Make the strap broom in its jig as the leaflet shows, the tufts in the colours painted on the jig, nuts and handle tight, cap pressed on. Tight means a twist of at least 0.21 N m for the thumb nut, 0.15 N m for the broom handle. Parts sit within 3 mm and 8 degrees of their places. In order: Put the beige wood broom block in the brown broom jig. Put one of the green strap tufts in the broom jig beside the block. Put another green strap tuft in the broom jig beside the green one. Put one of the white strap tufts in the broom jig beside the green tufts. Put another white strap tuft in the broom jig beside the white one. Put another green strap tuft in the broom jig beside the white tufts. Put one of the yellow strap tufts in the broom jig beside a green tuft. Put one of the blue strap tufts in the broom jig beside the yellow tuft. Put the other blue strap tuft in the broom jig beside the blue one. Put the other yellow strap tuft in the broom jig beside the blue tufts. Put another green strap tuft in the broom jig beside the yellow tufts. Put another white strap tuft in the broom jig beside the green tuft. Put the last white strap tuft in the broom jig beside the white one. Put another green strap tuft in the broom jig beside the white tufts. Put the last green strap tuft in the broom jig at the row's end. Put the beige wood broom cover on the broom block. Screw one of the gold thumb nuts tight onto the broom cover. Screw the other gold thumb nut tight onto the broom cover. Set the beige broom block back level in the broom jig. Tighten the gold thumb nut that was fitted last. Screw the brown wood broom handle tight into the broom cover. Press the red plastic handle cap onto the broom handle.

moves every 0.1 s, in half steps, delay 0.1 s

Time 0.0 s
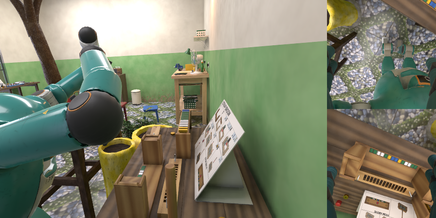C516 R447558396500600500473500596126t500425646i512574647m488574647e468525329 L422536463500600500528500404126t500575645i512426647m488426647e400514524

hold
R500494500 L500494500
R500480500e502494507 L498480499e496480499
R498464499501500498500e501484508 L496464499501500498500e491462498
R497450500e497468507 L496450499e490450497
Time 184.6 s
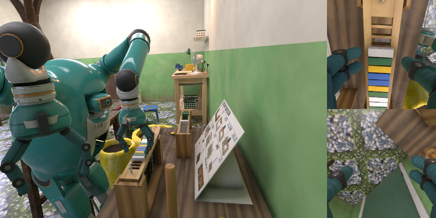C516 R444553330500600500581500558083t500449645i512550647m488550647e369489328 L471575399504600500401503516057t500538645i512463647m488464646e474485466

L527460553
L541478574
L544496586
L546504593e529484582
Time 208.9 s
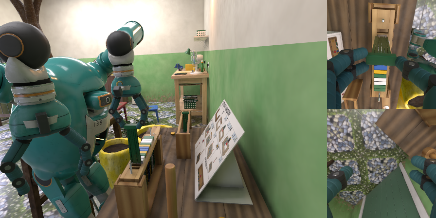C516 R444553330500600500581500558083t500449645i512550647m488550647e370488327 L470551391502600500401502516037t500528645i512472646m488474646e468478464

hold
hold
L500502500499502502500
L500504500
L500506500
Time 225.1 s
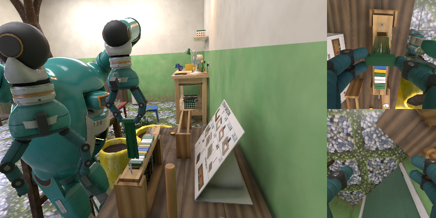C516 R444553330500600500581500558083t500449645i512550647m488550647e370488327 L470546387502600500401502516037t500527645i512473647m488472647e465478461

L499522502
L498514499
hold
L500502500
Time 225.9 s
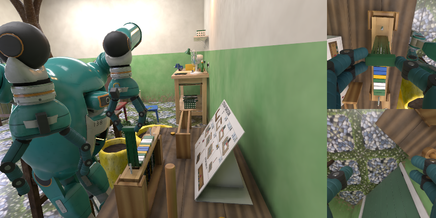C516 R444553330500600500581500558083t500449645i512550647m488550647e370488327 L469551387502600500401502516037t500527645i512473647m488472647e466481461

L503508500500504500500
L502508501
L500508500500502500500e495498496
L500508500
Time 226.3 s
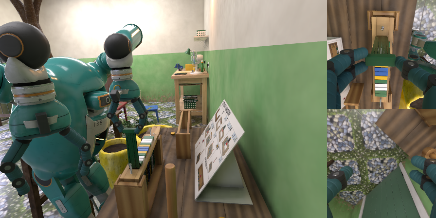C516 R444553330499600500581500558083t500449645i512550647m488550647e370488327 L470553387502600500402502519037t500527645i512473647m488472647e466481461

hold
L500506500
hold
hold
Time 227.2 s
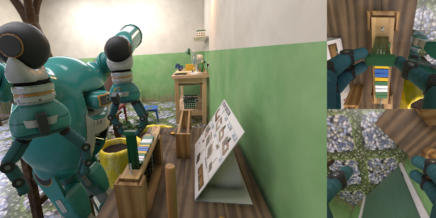C516 R444553330500600500581500558083t500449645i512550647m488550647e370488327 L470554387502600500402502519037t500527645i512473647m488472647e466482460

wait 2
L500506500
L500514500
L500528497
L500538497
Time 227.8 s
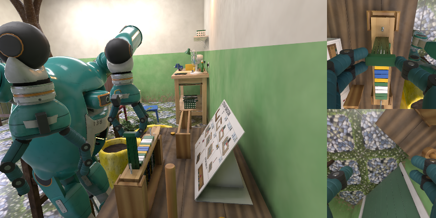C516 R444553330500600500581500558083t500449645i512550647m488550647e370488327 L470556387502600500402502519037t500527645i512473647m488472647e467482460

L500546500
L499548502
L497550500
L497548500
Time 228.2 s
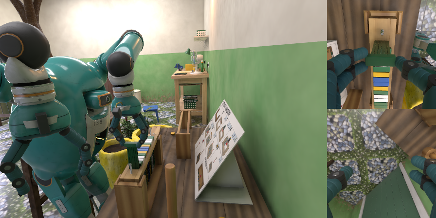C516 R444553330500600500581500558083t500449645i512550647m488550647e370488327 L470567386502600500402502519037t500527645i512473647m488472647e468488458

L500548500
L500548500
L500542500
L500534503
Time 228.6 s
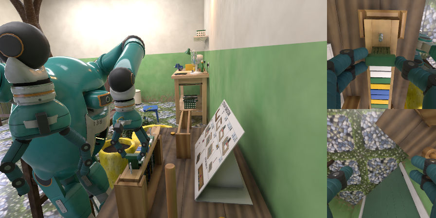C516 R444553330500600500581500558083t500449645i512550647m488550647e370488327 L469577386502600500402502519037t500527645i512473647m488472647e469494457

L502522501
L500514500
L500508497
hold
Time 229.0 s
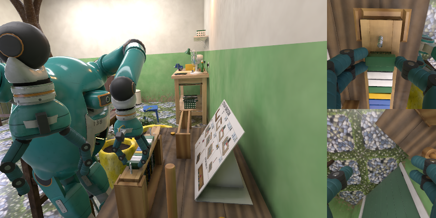C516 R444553330500600500581500558083t500449645i512550647m488550647e370488327 L469581387502600500402502519037t500527645i512473647m488472647e469496456

L500500500
hold
Lt500492498i500506499m500507498
Lt500497500i500502500m500502500
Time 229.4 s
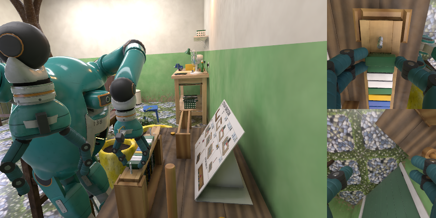C516 R444553330500600500581500558083t500449645i512550647m488550647e370488327 L469582387502600500402502519037t500527645i512473647m488472647e469496456

Lt500501500i500499500m500499500
Lt500502500i500498500m500498500
Lt500503500i500497500m500497500
Lt500504500i500496500m500496500
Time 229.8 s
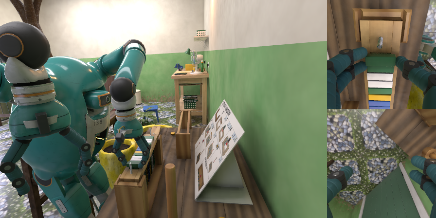C516 R444553330500600500581500558083t500449645i512550647m488550647e370488327 L469582387502600500402503519041t500529645i512472647m488471647e469496456

Lt500508500i500492500m500492500
Lm500494500
hold
hold
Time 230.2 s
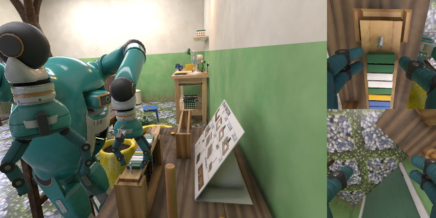C516 R444553330500600500581500558083t500449645i512550647m488550647e370488327 L469582386502600500402503519055t500536645i512464647m488464647e469496456

hold
Lt500501500
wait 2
L500490500t500508500i500492500m500492500e494488498
L500478500t500511500i500489500m500489500
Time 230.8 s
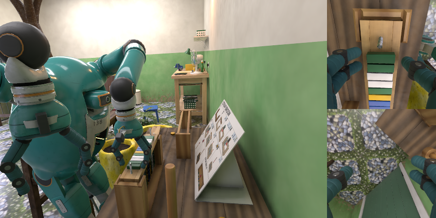C516 R444553330500600500581500558083t500449645i512550647m488550647e370488327 L469581386502600500402502519060t500539645i512462647m488462647e469495456

L500460500t500510500
L500446503
L502434514
L502436532
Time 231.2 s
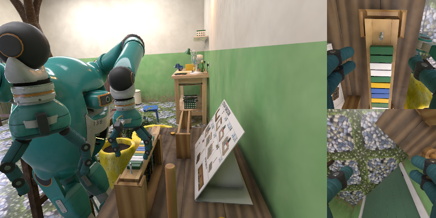C516 R444553330500600500581500558083t500449645i512550647m488550647e370488327 L470572387503600499402503519078t500548645i512453647m488453647e468491458

L504456562500498500500
L505480589502496501500
L508496602502496501500e530452581
L509502604502496501500
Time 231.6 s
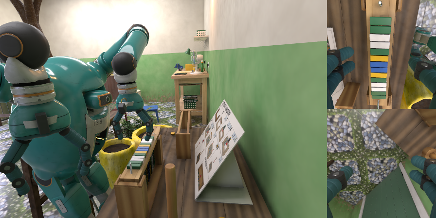C516 R444553330500600500581500558083t500449645i512550647m488550647e370488327 L471564404503600499401503517079t500549645i512453647m488453647e475477474

L506504605502496501500
L506502605502496501500
L507504606502496501500e515474587
L509506604
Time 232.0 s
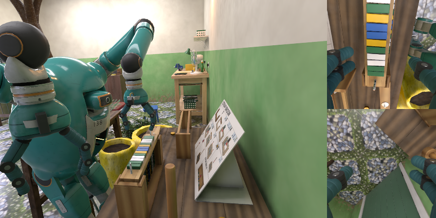C516 R444553330500600500581500558083t500449645i512550647m488550647e370488327 L473565427502600500401502514079t500549645i512453647m488453647e480471492

L510504603502496501500e505480589
L510504603500496503500
L508502602
L506514607503496503500e497498593
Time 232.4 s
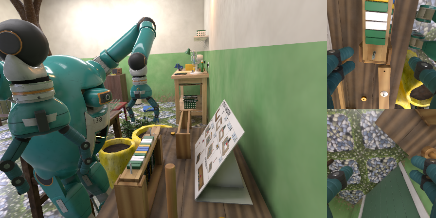C516 R444553330499600500581500558083t500449645i512550647m488550647e370487326 L475566449501600499401501512079t500549645i512453647m488453647e481468513

Re496506505 L507502606502496501500
L504500603502496501500e480496602
L500514608503496503500
L507498603500496497500
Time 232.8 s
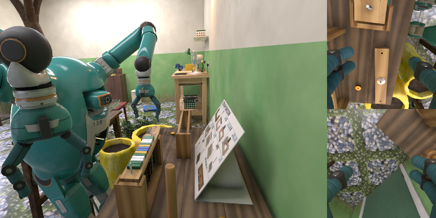C516 R444553330500600500581500558083t500449645i512550647m488550647e369488327 L476567472501600499400501509079t500549645i512453647m488453647e477468535

L504520603e468522600
L505530599502498501500
L505538593
L501548588e469562590
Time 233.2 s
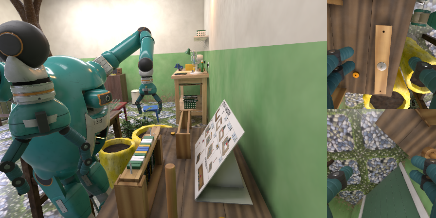C516 R444553330500600500581500558083t500449645i512550647m488550647e370488326 L477573493500600499400500507079t500549645i512453647m488453647e470475557

L501550585e463572591
L498554583
L499552578e452554566
L496564572
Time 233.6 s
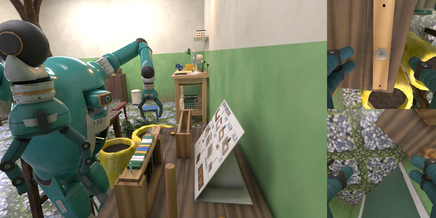C516 R444553330500600500581500558083t500449645i512550647m488550647e370488327 L477584511500600499400500507079t500549645i512453647m488453647e461489574

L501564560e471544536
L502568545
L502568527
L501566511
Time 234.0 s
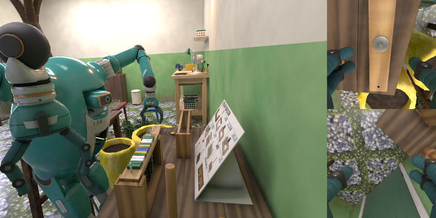C516 R444553330500600500581500558083t500449645i512550647m488550647e370488327 L477597521500600500400500507079t500549645i512453647m488453647e458495579

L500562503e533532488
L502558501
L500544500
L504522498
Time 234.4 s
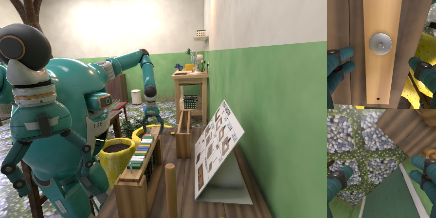C516 R444553330500600500581500558083t500449645i512550647m488550647e369489327 L478611522500600500400500507079t500549645i512453647m488453647e465502576

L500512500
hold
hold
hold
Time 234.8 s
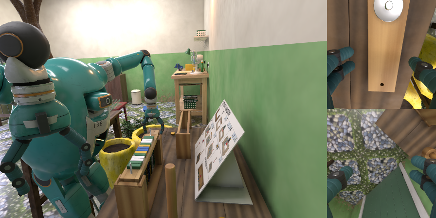C516 R444553330500600500581500558083t500449645i512550647m488550647e369489327 L478612522500600500400500507079t500549645i512453647m488453647e467503576

L498500490
L496500479
L494500462
L494500449
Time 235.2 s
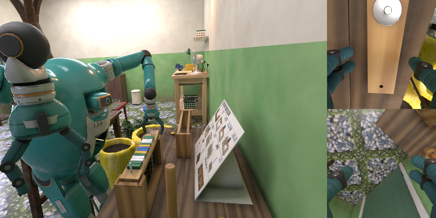C516 R444553330500600500581500558083t500449645i512550647m488550647e369489327 L477612519500600500400500507079t500549645i512453647m488453647e468504574

L492500443500502500500
L491502444
L492510453
L494518462e535518459
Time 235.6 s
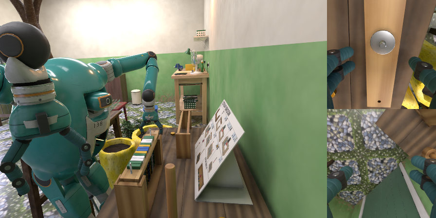C516 R444553330500600500581500558083t500449645i512550647m488550647e370489327 L475613506500600500400500508079t500549645i512453647m488453647e479508564

L496524479
L496526492
L497524497
L500518500
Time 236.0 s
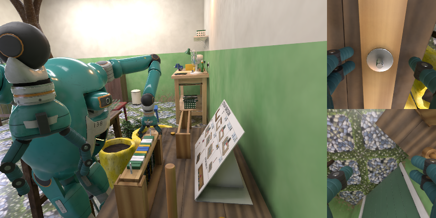C516 R444553330499600500581500558083t500449645i512550647m488550647e370489327 L474618503500600500400500508079t500549645i512453647m488453647e483512559

L500512500
hold
hold
hold
L503498503t500494500i500505500m500504500
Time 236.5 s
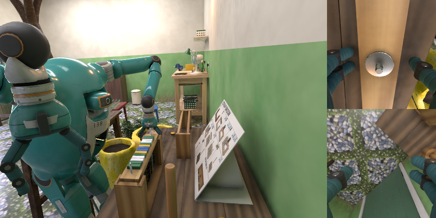C516 R444553330500600500581500558083t500449645i512550647m488550647e370489327 L474620503500600500400500508079t500549645i512453647m488453647e484513559

L506496505
Lm500504500
Lt500496500i500505500m500505500
Lt500496500i500505500m500505500
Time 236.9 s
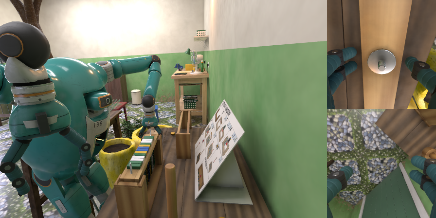C516 R444553330500600500581500558083t500449645i512550647m488550647e369489327 L475619503500600500400500508069t500543645i512457647m488457647e483512560

Lt500496500i500505500m500505500
Lt500495500i500505500m500505500
Lt500495500i500505500m500505500
Lt500495500i500505500m500505500
